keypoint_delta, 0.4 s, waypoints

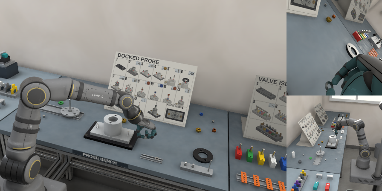R 77 697 889, 0 100 0, 100 0 5, 4, tips 15 27 90, 15 49 92, 6 37 56. Base. Camera 1592, 5 48 87, 100 -9 0

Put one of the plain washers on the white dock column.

R473487526508500490491500511t501504499i501496498m500500500 B500500500
